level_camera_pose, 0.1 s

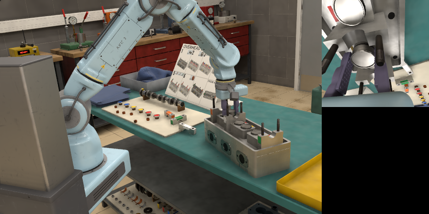R 191 407 1100, 0 100 0, -94 0 -34, 34. Base. Camera 535, -3 32 95, 100 9 0
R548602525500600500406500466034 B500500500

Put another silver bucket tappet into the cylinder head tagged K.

R548603525500600500406500466000
